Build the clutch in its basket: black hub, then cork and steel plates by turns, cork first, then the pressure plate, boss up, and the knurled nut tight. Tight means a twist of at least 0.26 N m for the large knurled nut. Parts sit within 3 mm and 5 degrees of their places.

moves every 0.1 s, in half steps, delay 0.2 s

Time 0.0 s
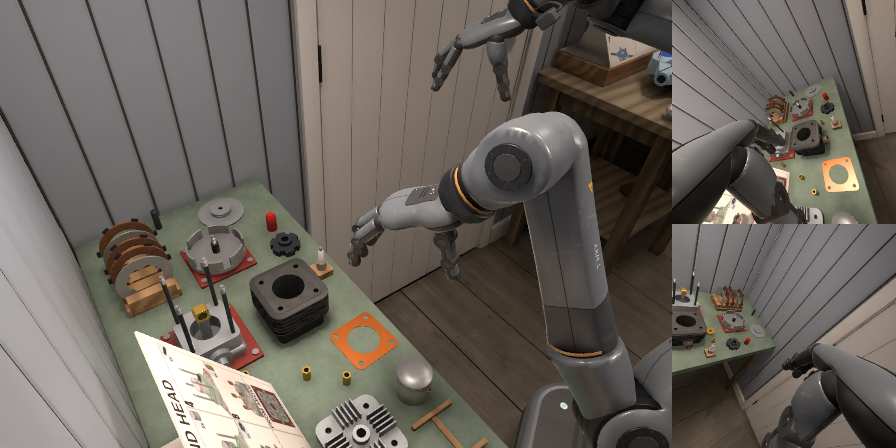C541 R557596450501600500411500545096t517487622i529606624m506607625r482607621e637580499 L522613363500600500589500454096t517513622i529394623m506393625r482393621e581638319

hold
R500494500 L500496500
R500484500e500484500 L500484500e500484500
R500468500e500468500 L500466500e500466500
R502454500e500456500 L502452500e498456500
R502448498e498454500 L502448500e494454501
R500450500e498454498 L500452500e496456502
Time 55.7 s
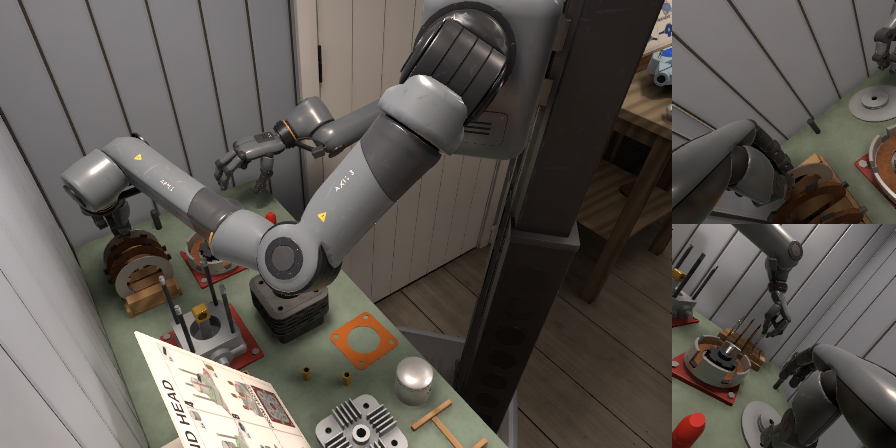C541 R444662470455587480421451465064t517506624i527586625m506587625r487540567e563625529 L396656425500600500554500416000t517459623i524447624m506447623r487460558e486613364

L500476500
L500470498i499515493r500499499
L500462498
L502458500
L504458502
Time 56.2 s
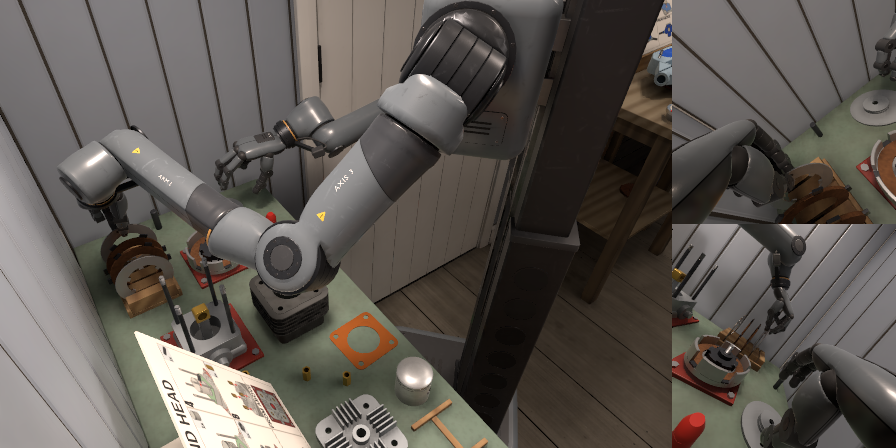C541 R444662470455587480421451465064t517506624i527586625m506587625r487540567e563625529 L396651424500600500555500416000t517459623i524447624m506447623r487458557e485611363

L506460504498502500500
L511464507498506502500
L517470513496508502500
L523476516494508502500
L528482520494510504500
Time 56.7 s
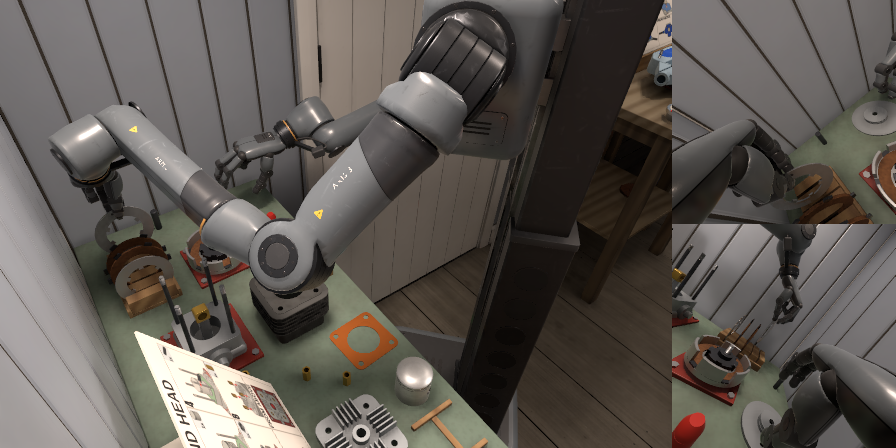C541 R444662470455587480421451465064t517506624i527586625m506587625r487540567e563625529 L397641425499600499552500415000t517459623i524447624m506447623r487458557e484610361

L534488523494514506500
L536490527492516507500
L536490527492516507500
L536490527492516507500
L536492527492516507500
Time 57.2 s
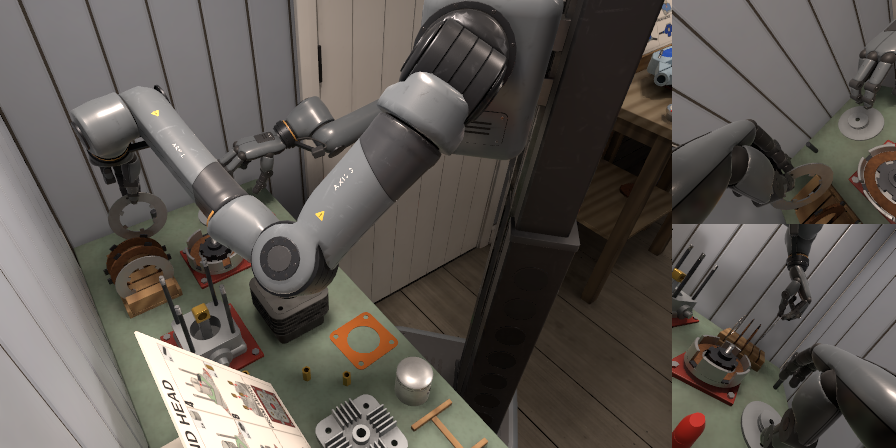C541 R444662470455587480421451465064t517506624i527586625m506587625r487540567e563625529 L405637431494600494543497410000t517459623i524447624m506447623r487458557e485610360

L536492527492516507500
L536494525490516507500
L532496522490518507500
L527498516490520507500
L527502510489522509500
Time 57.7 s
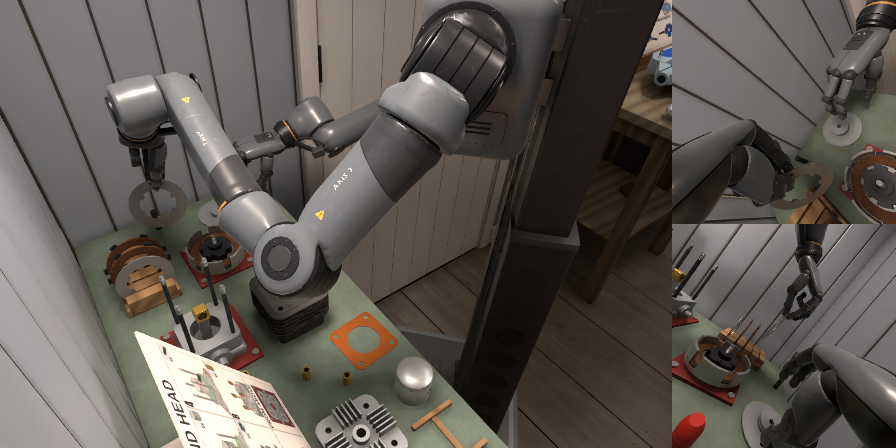C541 R444662470455587480421451465064t517506624i527586625m506587625r487540567e563625529 L414635438486598488529493405000t517459623i524447624m506447623r487458557e485611360

L522504504489524511500
L520508500487526511500
L518510499487528511500
L518512497485528511500
L518512495485528513500
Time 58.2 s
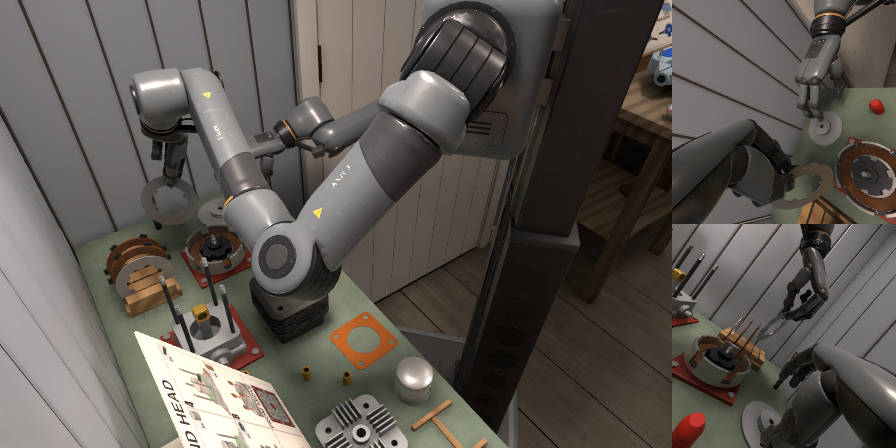C541 R444662470455587480421451465064t517506624i527586625m506587625r487540567e563625529 L421636439472594481507483402000t517459623i524447624m506447623r487458557e485609357

L515510493487528513500
L516512495487528511500
L516510495485528511500
L516512495485528513500
L516512495487528513500
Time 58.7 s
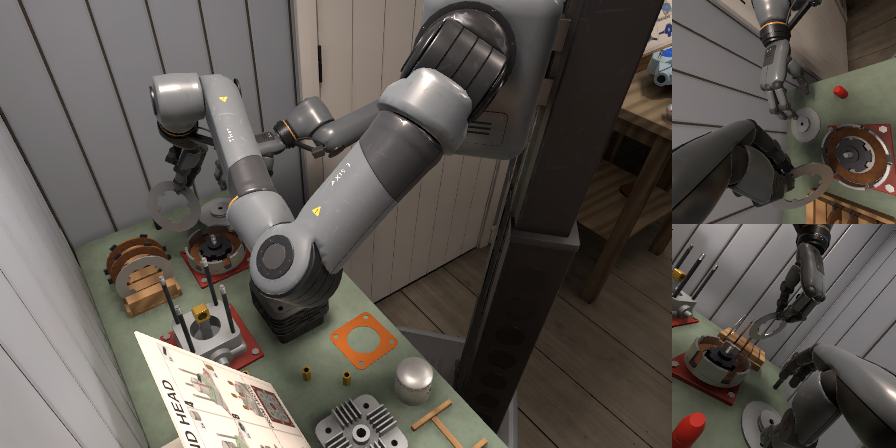C541 R444662470455587480421451465064t517506624i527586625m506587625r487540567e563625529 L424639438456587479484469406000t517459623i524447624m506447623r487458557e485607354

L515512493487528513500
L517510493485528513500
L517512493485528511500
L515512493485528511500
L515512493485528513500e507496487
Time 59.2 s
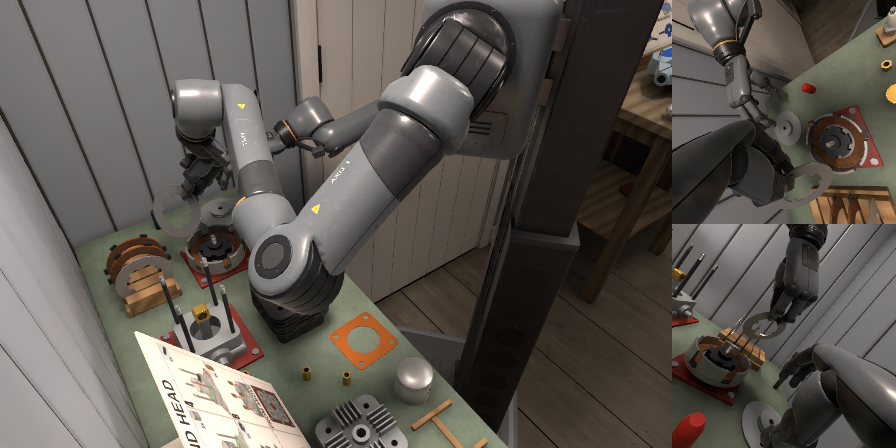C541 R444662470455587480421451465064t517506624i527586625m506587625r487540567e563625529 L427641436441579481467456417000t517459623i524447624m506447623r487458557e486605351

L515512493485528513500
L515512493485528511500
L515512491487528511500
L515512493487528513500
L515514493485528513500
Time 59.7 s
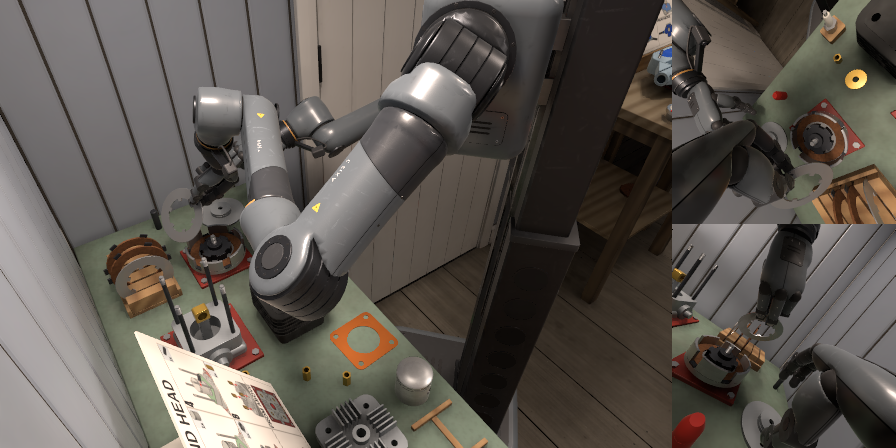C541 R444662470455587480421451465064t517506624i527586625m506587625r487540567e563625529 L431645435428568489452439437000t517459623i524447624m506447623r487458557e487602346

L515512493485528513500
L515512493485528513500
L515512493485528511500
L515512491487528511500
L515512491487528513500
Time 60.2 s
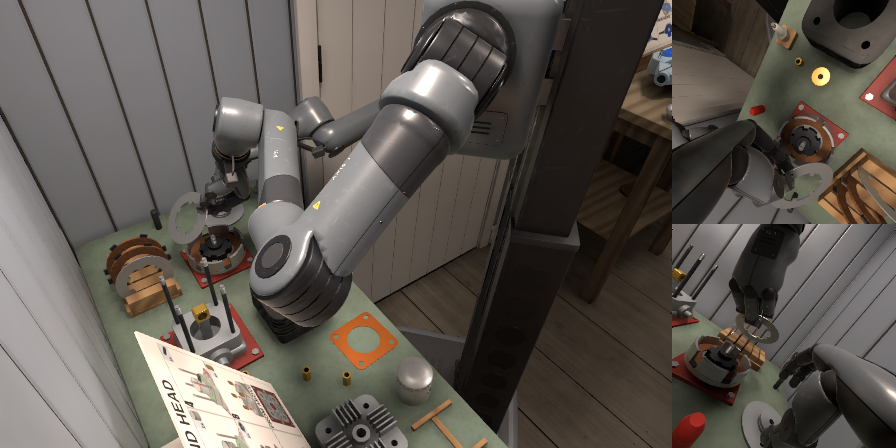C541 R444662470455587480421451465064t517506624i527586625m506587625r487540567e563625529 L435648433419558502446426460000t517459623i524447624m506447623r487458557e488599343

L515512491485528513500
L513510493485530513500
L513512493487530513500
L515512491487528513500
L515512491485528513500
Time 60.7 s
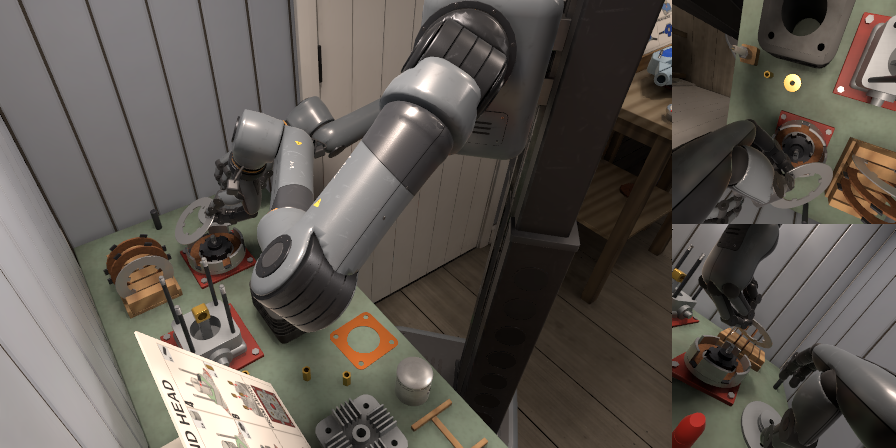C541 R444662470455587480421451465064t517506624i527586625m506587625r487540567e563625529 L438650432415550516448417483000t517459623i524447624m506447623r487458557e489597340

L513512491485528513500
L513512491487526511500
L511510493489524511500
L508508493489520509500
L506506496492514507500
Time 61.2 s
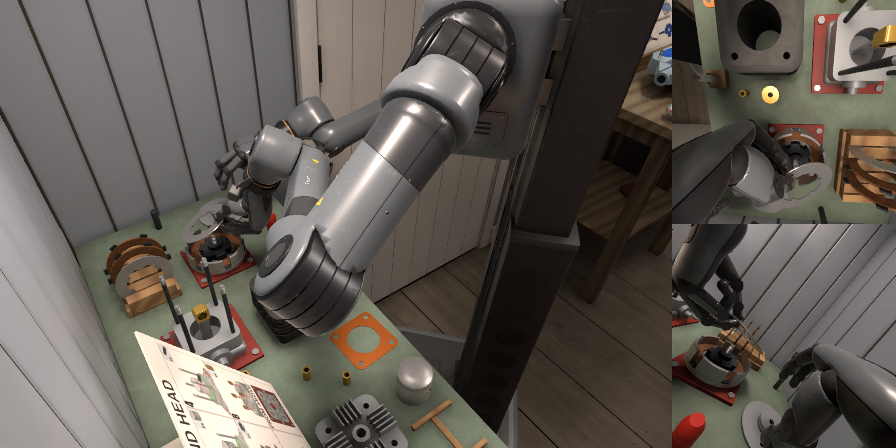C541 R444662470455587480421451465064t517506624i527586625m506587625r487540567e563625529 L442654430416543532456410507000t517459623i524447624m506447623r487458557e491594336

L504502498494510504500
L504502498496506502500
Lt504477489i499516492m500510495r500499500
hold
hold
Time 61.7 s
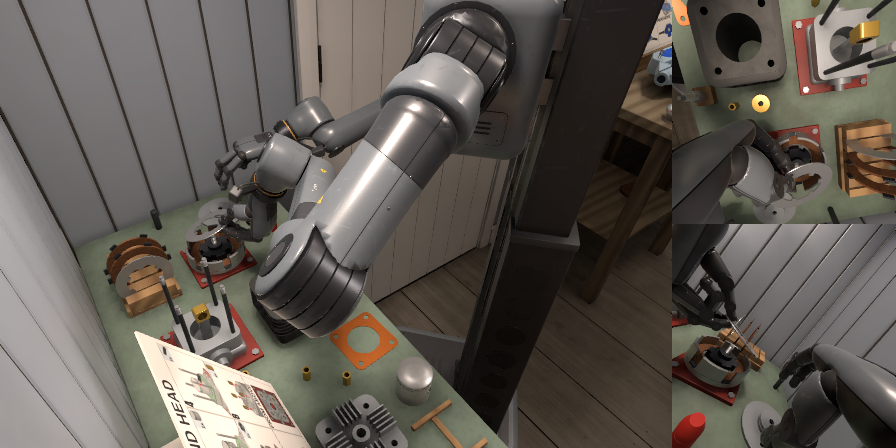C541 R444662470455587480421451465064t517506624i527586625m506587625r487540567e563625529 L444655429418541540463409518000t517459623i524447624m506447623r487458557e491592335

L500500500
L498502500500500498500
L498506500498500494500
L496508500495498492500
L496510502496498494500
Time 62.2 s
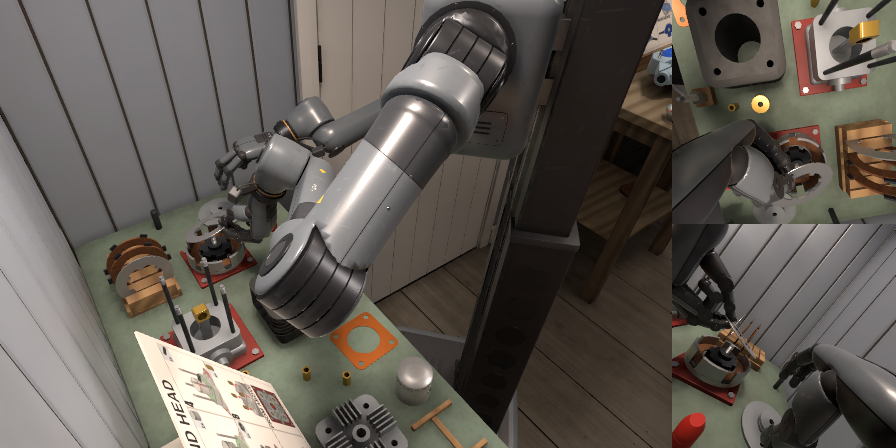C541 R444662470455587480421451465064t517506624i527586625m506587625r487540567e563625529 L443656429419543540461410519000t517460623i524447624m506447623r486457557e491592335

L496512502498500494500
L498514500
L500514500
L502514500
L502510500
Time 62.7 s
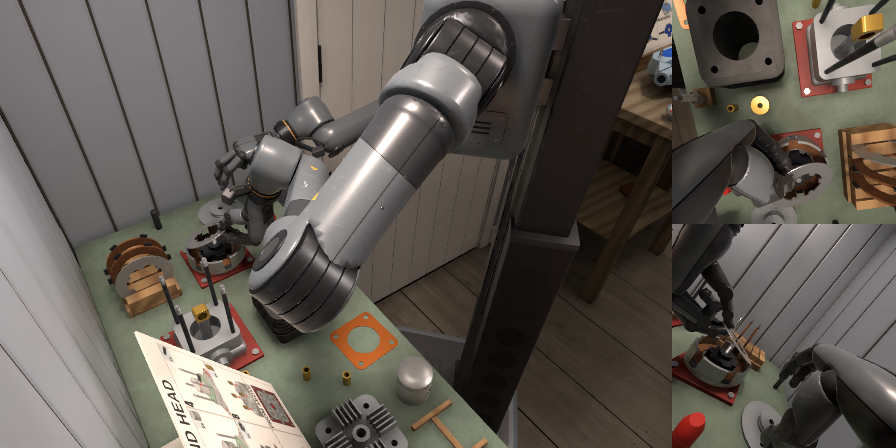C541 R444662470455587480421451465064t517506624i527586625m506587625r487540567e563625529 L443659430421547538458412521000t517460623i524447624m506447623r486457557e489593337

L500508500
L500506500
hold
hold
hold
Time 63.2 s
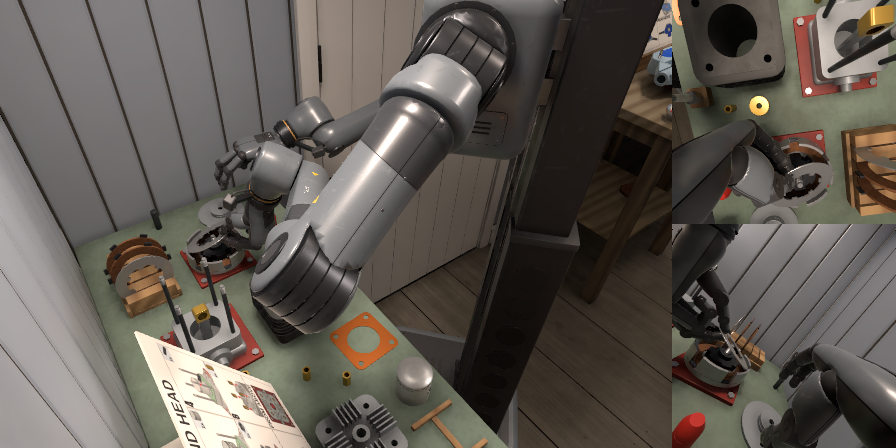C541 R444662470455587480421451465064t517506624i527586625m506587625r487540567e563625529 L443662430421547538458412521000t517460623i524447624m506447623r486457557e490594338

L502500500
L502502498
L502504498
L500504500
L502506500502502500500
L502506500
L500506500
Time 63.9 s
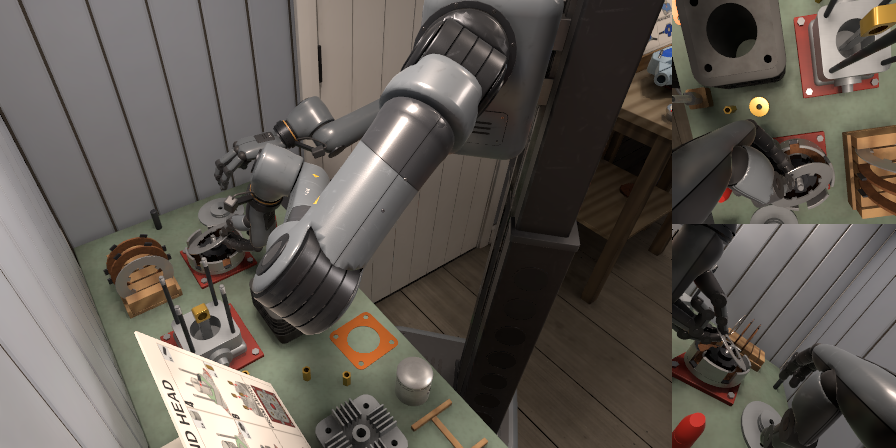C541 R444662470455587480421451465064t517506624i527586625m506587625r487540567e563625529 L443663429421547539458412521000t517460623i524447624m506447623r486457557e490595337

L500506500
hold
L500502500
hold
hold
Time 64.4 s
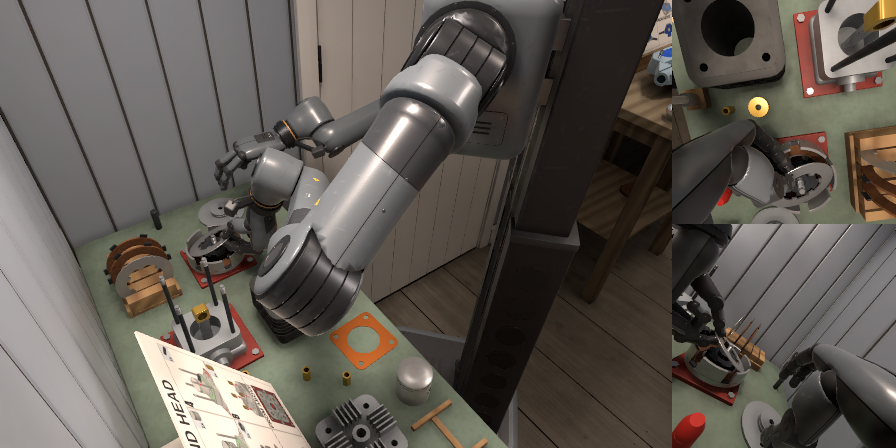C541 R444662470455587480421451465064t517506624i527586625m506587625r487540567e563625529 L443664429421547539458412521000t517460623i524447624m506447623r486457557e490595337

hold
Lt498510499i500501500m500501500
Lt498508499i500501500
Lt498508498i500499500m500499500
Lt498512499m500499500
Lt499506500
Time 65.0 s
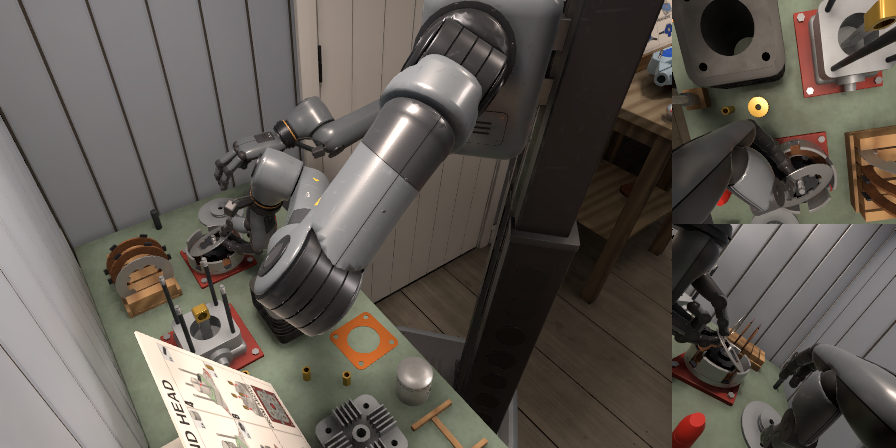C541 R444662470455587480421451465064t517506624i527586625m506587625r487540567e563625529 L443664429421547539458412521003t515467621i524448624m506447623r486457557e490595337

Lt500502501
Li500501500
Lt500498501
hold
hold
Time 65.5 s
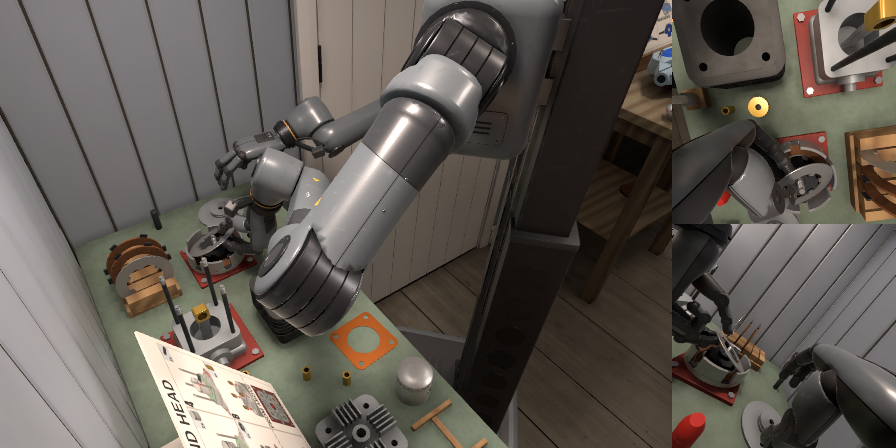C541 R444662470455587480421451465064t517506624i527586625m506587625r487540567e563625529 L443664429421547539458412521009t514472622i524447624m506446623r486457557e490595337

L502500500t500499500
L506500498
L508500495i500502499
L510500495
L512500495i500502499
L514500495
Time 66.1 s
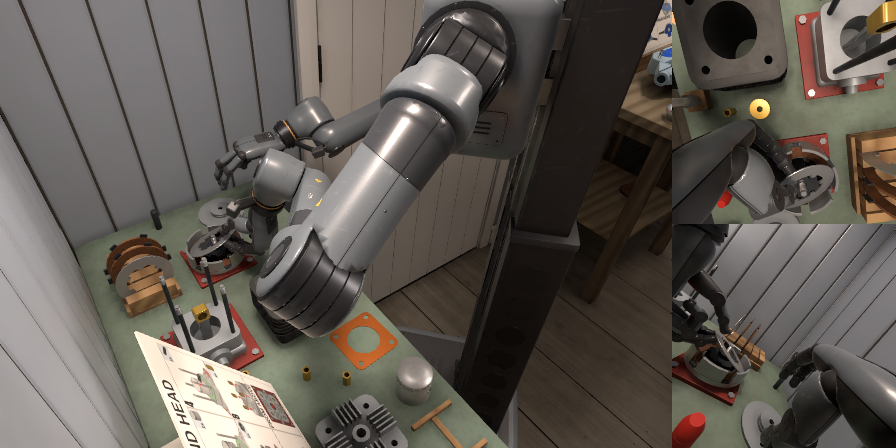C541 R444662470455587480421451465064t517506624i527586625m506587625r487540567e563625529 L444664429421547539458412520008t514471622i524448624m506446623r486457557e491595337

L513498493
L513498493i500499501
L512498495i500498501
L510498495t500501501i500497501m500499501
L506498498
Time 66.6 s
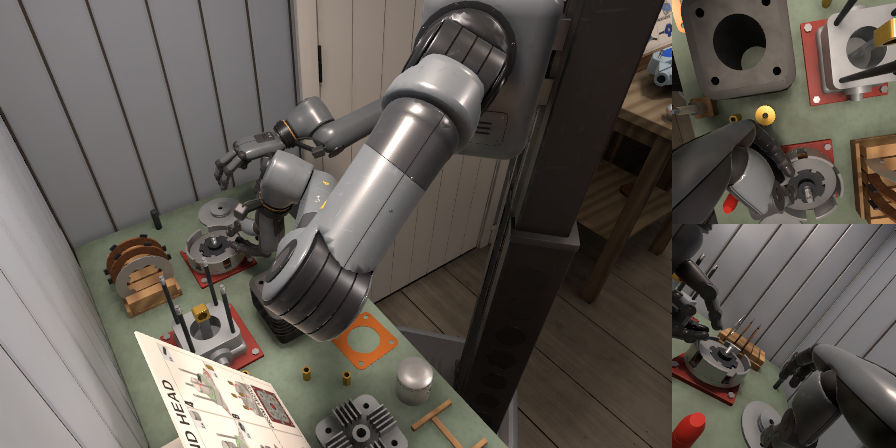C541 R444662470455587480421451465064t517506624i527586625m506587625r487540567e563625529 L448664427421547539458412520008t514471622i524447624m506446623r486457557e493594335

L504498498t500501501
Lt500501500
hold
hold
hold
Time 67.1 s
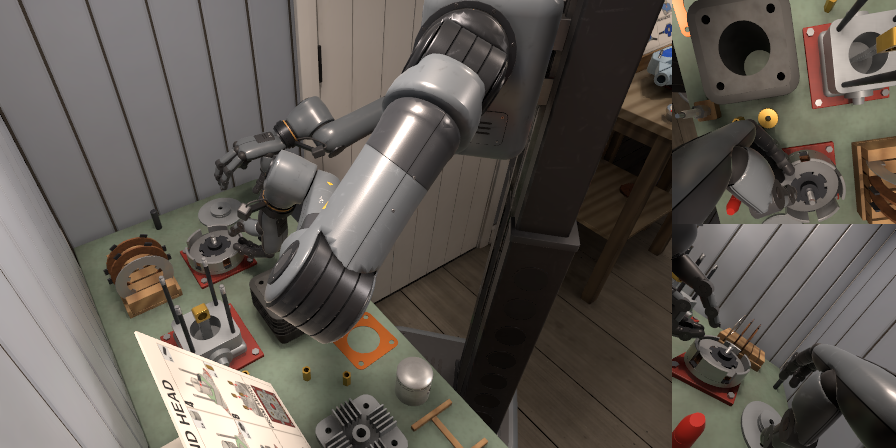C541 R444662470455587480421451465064t517506624i527586625m506587625r487540567e563625529 L449664426421547539458412521011t514472623i524445624m506445624r486457557e493594334

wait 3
L500502500t499506500i500506497m500511494
Li499509496
L500500500i499509496m500511493
Li499507496m500510493
Lm500509492
Li500503497m500509492
